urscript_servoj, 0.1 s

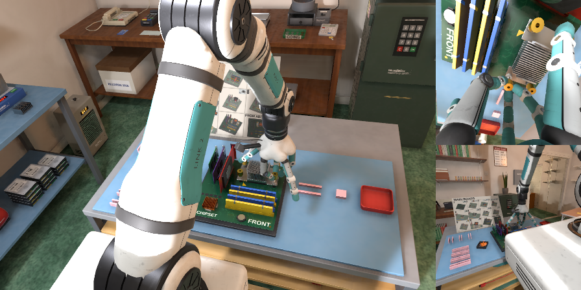R joints 11 34 110 0 37 22, 554 -94 87, 0 0 -100, 84 -54 0, 14, tips 0 -15 147, 106 -35 135, 9 12 147, -8 12 147, -101 -33 138. Torso joints 751. Base. Camera -115 -197 792, 70 28 -65, 29 -95 -10
servoj([0.1879, 0.5895, 1.9121, -0.0040, 0.6374, 0.3824])
rq_move(233)
set_thumb([0.000, -0.015, 0.147])
set_index([0.106, -0.035, 0.135])
set_middle([0.009, 0.012, 0.147])
set_ring([-0.008, 0.012, 0.147])
set_little([-0.101, -0.033, 0.138])
set_torso([0.751])
set_base([0.000, 0.000, 0.0000])

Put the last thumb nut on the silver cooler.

servoj([0.1838, 0.5897, 1.9185, -0.0041, 0.6306, 0.3863])
rq_move(255)
set_thumb([0.000, -0.012, 0.145])
set_index([0.107, -0.035, 0.135])
set_middle([0.007, 0.010, 0.145])
set_ring([-0.007, 0.009, 0.145])
set_little([-0.102, -0.033, 0.138])
set_base([0.000, 0.000, 0.0001])
